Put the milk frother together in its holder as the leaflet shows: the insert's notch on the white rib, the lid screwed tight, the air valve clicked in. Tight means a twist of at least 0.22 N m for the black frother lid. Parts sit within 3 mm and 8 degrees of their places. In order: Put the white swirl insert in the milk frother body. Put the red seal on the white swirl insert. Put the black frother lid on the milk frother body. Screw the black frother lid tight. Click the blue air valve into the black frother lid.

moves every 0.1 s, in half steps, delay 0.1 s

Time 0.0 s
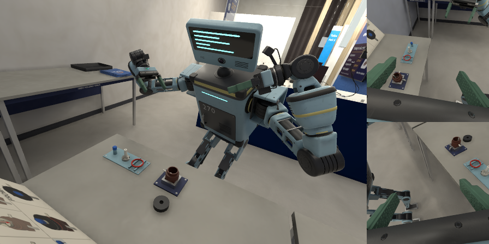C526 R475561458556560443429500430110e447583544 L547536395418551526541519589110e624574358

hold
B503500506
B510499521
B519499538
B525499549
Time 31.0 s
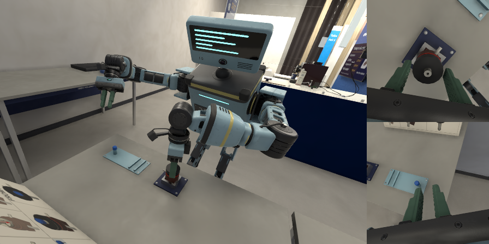C526 R428575416502574433400500497019e430560526 L505607365500600500498500600059e581560361

L500500500500396500500
L500500500500394500500
L500500500500394502500
L500500500502396502500
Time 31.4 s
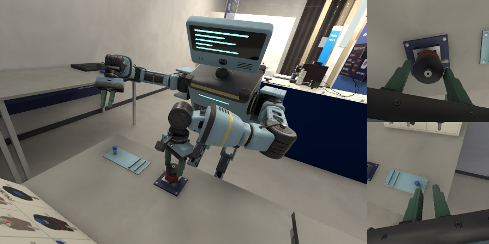C526 R428575416502574433400500497019e430560526 L505607366500600500428500569059e581561361

L500500500502396500500
L500500500502394500500
L500500500500394500500
L500500500500394500500
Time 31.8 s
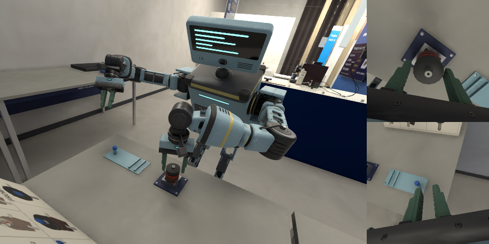C526 R428575416502574433400500497019e430560526 L505607365500600500400500509059e581562361

L500500500502396500500
L500500500502396500500e502498500
L500500500500418500500
L500500500500460500500
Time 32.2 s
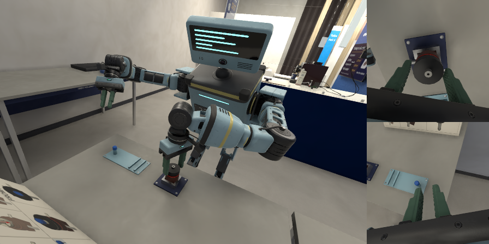C526 R428575416502574433400500497019e430559526 L505607366500600500430500428059e581562361

L500502500500490500500
hold
hold
L500498500500500500486
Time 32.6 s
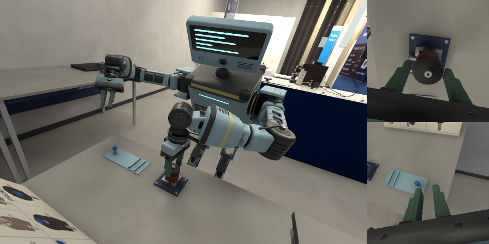C526 R428575416502574433400500497019e430559526 L505607365500600500444500417059e581562362

hold
hold
hold
L500500500500526500492
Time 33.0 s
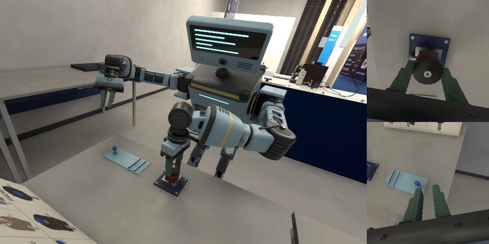C526 R428575416502574433400500497019e430559526 L505607365500600500445500417050e581562362

L500500500500570500500
L502500500500602500500
L502500500498610500500
L502500502498612498500
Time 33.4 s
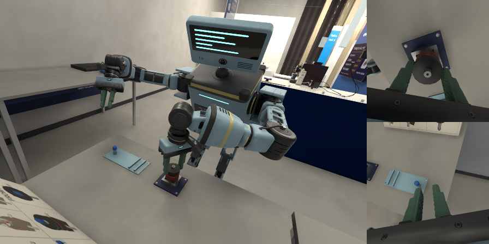C526 R428575416502574433400500497019e430559526 L505607365499600500409500458050e581562361

L500500500498612498500
L500500500500612498500
L502500500500612498500
L502500500498612500500
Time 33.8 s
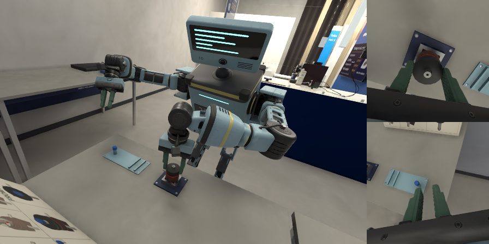C526 R428575416502574433400500497019e430559526 L505607365500600500408500539050e581562361

L502500500498612500500
L502500500498612498500
L502500500498610498500
L502500500498612498500
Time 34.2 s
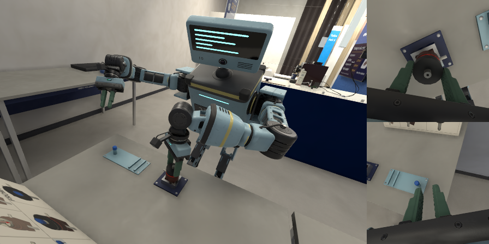C526 R428575416502574433400500497019e430559526 L505607366500600500467500595050e581561361

L502500498498612498500
L502500498498612498500
L502500498498612498500
L500500498498614498500
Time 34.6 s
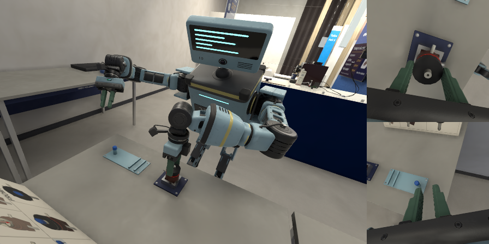C526 R428575416502574433400500497019e430559526 L505607366500600500548500588050e581561361

L500500498498612500500
L500500498498610500500
L500500498498612500500
L500500498498612498500
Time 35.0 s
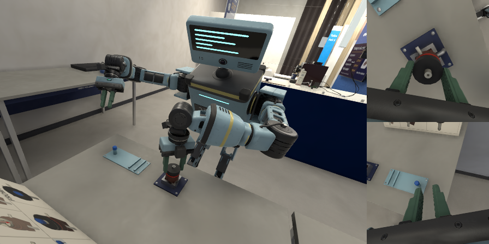C526 R428575416502574433400500497019e430559526 L505607366500600500594500533050e582560361

L500500498498612498500
L500500500498588500500
L500500500500542500500
L500500500500510500500
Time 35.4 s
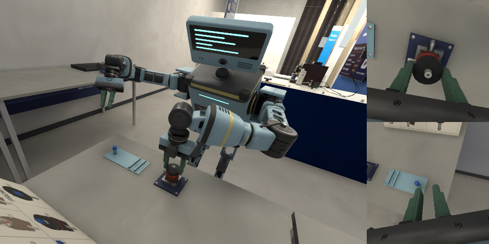C526 R428575416502574433400500497019e430559526 L505608366500600500589500455050e582560361

hold
hold
L500500500500500500510
L500500500500500500509
hold
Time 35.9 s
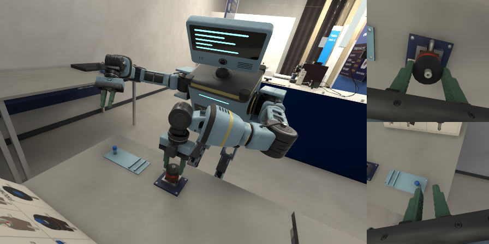C526 R428575416502574433400500497019e430559526 L505608366500600500589500454052e582560361

L500500500
L500500500500476500500
L500500500500436500500e498494500
L500500500500406500500
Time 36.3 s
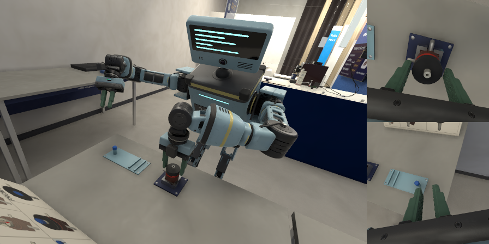C526 R428575416502574433400500497019e430559526 L505608365500600500591500460059e582560361

L500500500502396502500
L500500500502396502500
L500500500502394500500
L500500500500394500500
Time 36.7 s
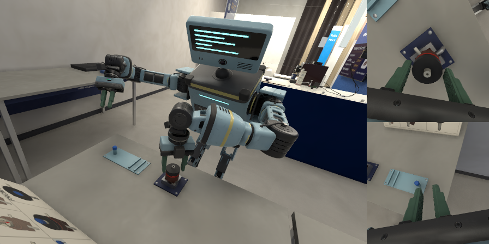C526 R428575416502574433400500497019e430560526 L505607365500600500598500522059e582560361

L500500500500394500500
L500500500502396500500
L500500500502396502500
L500500500500394502500
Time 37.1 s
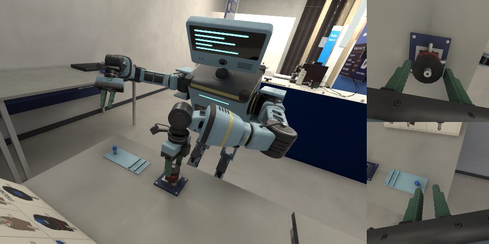C526 R428575416502574433400500497019e430560526 L505607365500600500545500589059e581560361

L500500500500394500500
L500500500502396500500
L500500500502396500500
L500500500500394500500
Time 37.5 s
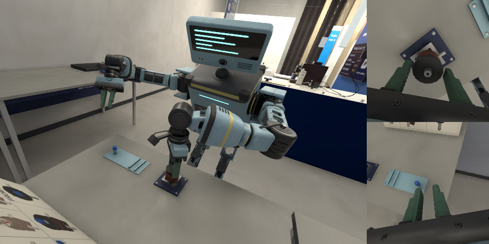C526 R428575416502574433400500497019e430560526 L505607366500600500478500598059e581561361

L500500500500396500500
L500500500500396500500e502496500
L500500500502394502500
L500500500502394502500
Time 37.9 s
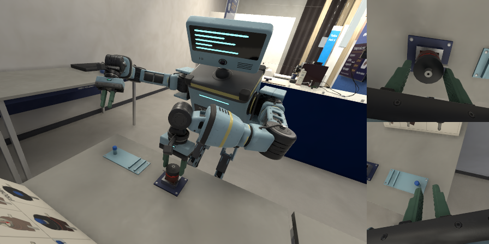C526 R428575416502574433400500497019e430560526 L505607365500600500411500545059e581561361

L500502500502394500500
L500500500500396500500
L500500500500396500500
L500500500502396500500
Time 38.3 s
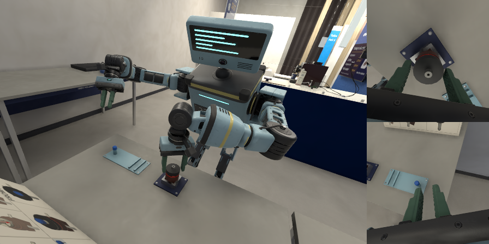C526 R428575416502574433400500497019e430560526 L505608365500600500405500468059e581562361

L500500500502394500500
L500500500500418500500
L500500500500460500500
hold
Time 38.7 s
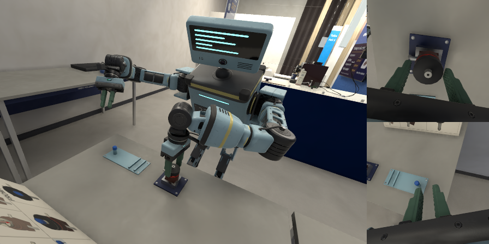C526 R428575416502574433400500497019e430560526 L505608365500600500449500414059e581563361

hold
L500500500500502500486
hold
L500500500500500500500
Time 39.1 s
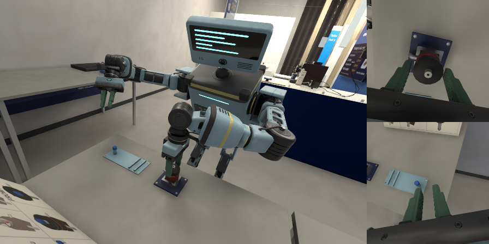C526 R428575416502574433400500497019e430560526 L505608365500600500454500411058e581563361

hold
L500500500500508500500
L500500500500546500492
L500500500500588500500
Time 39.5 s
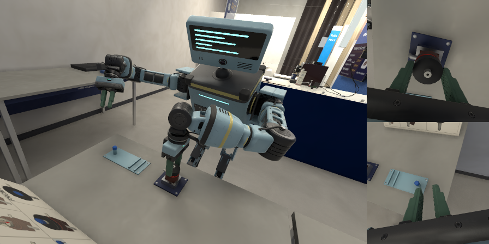C526 R428575416502574433400500497019e430560526 L505608365500600500453500412050e581563361

L502500500498608500500
L502500500498612500500
L500500500498612498500
L500500500498612498500
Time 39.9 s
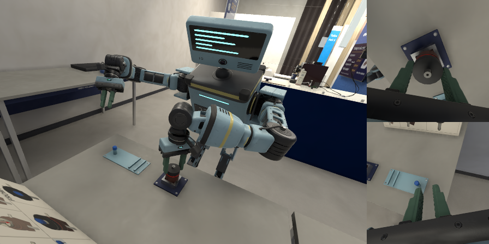C526 R428575416502574433400500497019e430560526 L505608365499600500405499468050e582562361

L500500500500612498500
L502500500500612500500
L502500500498612500500
L502500500498612500500
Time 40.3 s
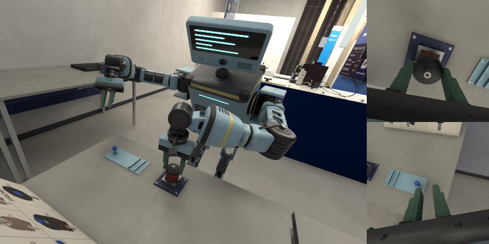C526 R428575416502574433400500497019e430560526 L505608365500600500408500539050e581562361

L502500500498612498500
L502502500498612498500
L502502500498612498500
L502500500498612498500
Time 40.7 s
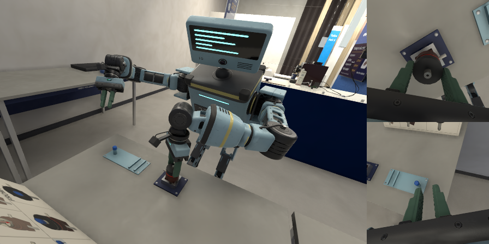C526 R428575416502574433400500497019e430560526 L505608366499600500477500597050e582561361

L502500498498612498500e500490500
L502502498498614498500
L502500498498612498500
L500500498498612498500
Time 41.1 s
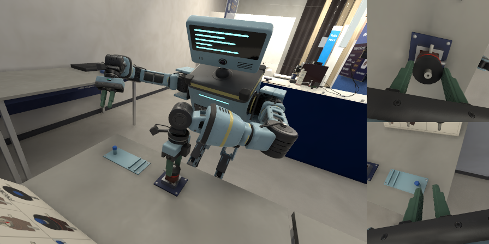C526 R428575416502574433400500497019e430559526 L505608366499600500557500582050e582560361

L500500498498610498500
L500500498498612498500
L500500500498612500500
L500500500498604500500
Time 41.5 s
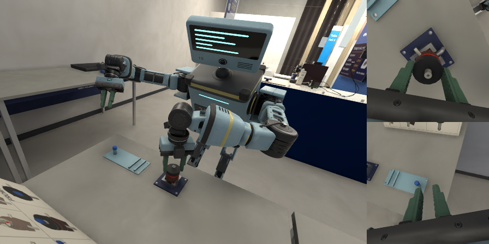C526 R428575416502574433400500497019e430559526 L505608366500600500599500513050e582560361

L500500498500566500500
hold
hold
L500500500498500500500
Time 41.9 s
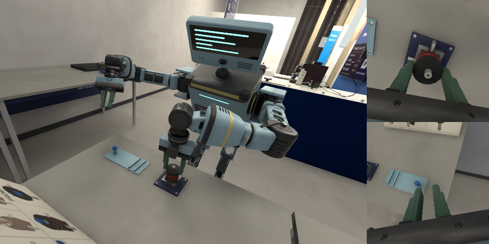C526 R428575416502574433400500497019e430559526 L505608365500600501593501464050e582560361

L500500500498500500510
L500500500498500500509
hold
hold
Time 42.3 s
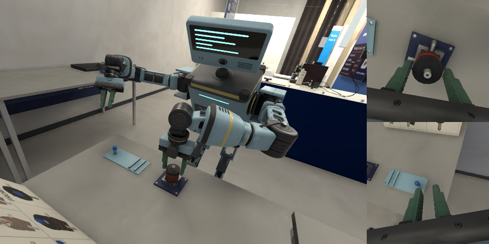C526 R428575416502574433400500497019e430559526 L505608365500600500593500464059e582560361

L500500500500494500500
L500500500502458500500
L500500500502418500500
L500500500500398500500
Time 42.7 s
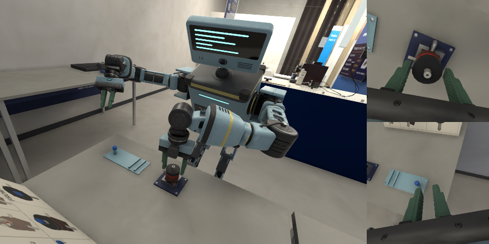C526 R428575416502574433400500497019e430559526 L505608365500600500597500476059e582560361

L500500500500394500500
L500500500502396502500
L500500500502394502500
L500500500500396500500
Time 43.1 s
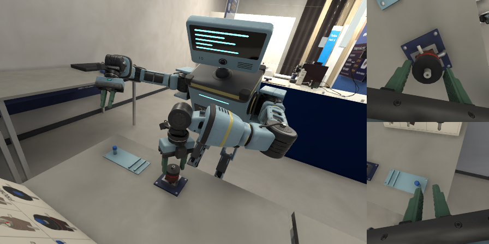C526 R428575416502574433400500497019e430559526 L505608366500600500591500542059e582561361

L500500500500396500500e500494500
L500500500502394500500
L500498500502394502500
L500500500500394502500
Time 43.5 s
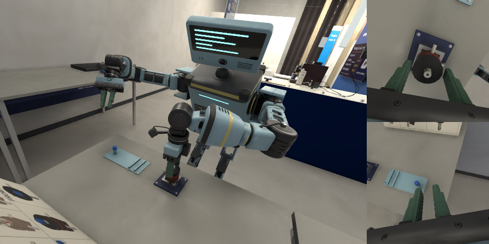C526 R428575416502574433400500497019e430560526 L505608365500600500526500597059e581560361

L500500500500396500500
L500500500502396500500
L500500500502396500500
L500500500500394500500
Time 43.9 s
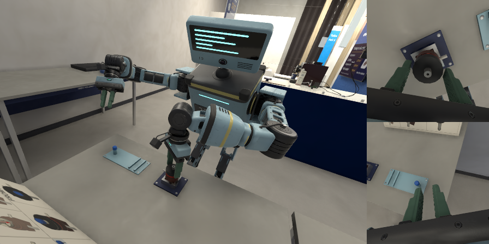C526 R428575416502574433400500497019e430559526 L505608366500600500450500587059e581561361

L500500500500394500500
L500500500502396500500
L500502500502396502500
L500502500500396500500
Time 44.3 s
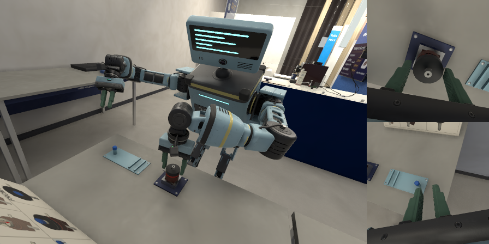C526 R428575416502574433400500497019e430559526 L505608365500600500403500526059e581562361

L500500500500394500500
L500498500502396500500
L500500500502396502500
L500500500500396500500
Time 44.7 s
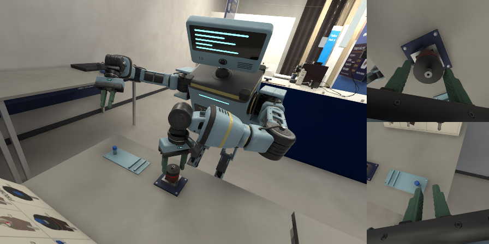C526 R428575416502574433400500497019e430559526 L505608365500600500414500450059e581563361

L500500500500402500500
L500500500500438500500e500498500
hold
hold
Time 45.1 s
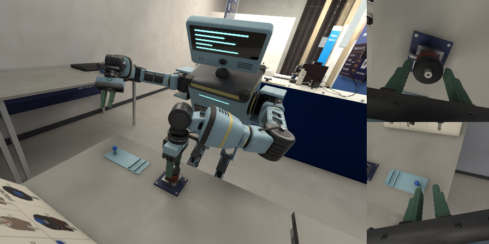C526 R428575416502574433400500497019e430560526 L505608365500600500462500407059e581563362

L500500500502500500500
hold
L500500500500500500482
hold
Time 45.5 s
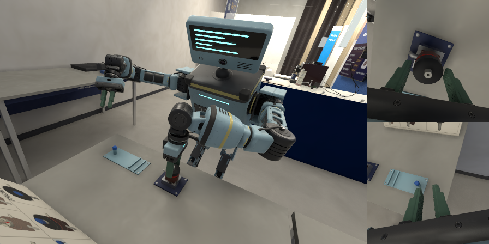C526 R428575416502574433400500497019e430560526 L505608365500600500463500407059e581563361

hold
hold
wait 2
L500500500500508500500
L500500500500544500500
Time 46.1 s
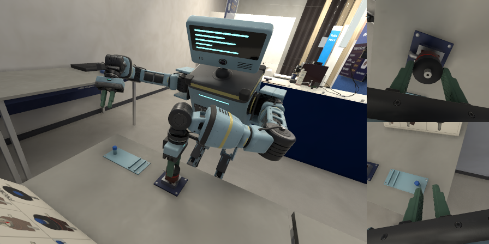C526 R428575416502574433400500497019e430560526 L505608365500600500463500407050e581563361

L502500500498584500500
L502500500498604500500
L500500500498608498500
L500500500498608498500
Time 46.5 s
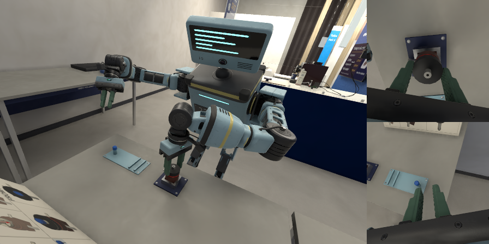C526 R428575416502574433400500497019e430560526 L505608365499600500428499430050e582563361

L502500500498608498500
L502500500500608498500
L502500500500608498500
L500500500498608500500
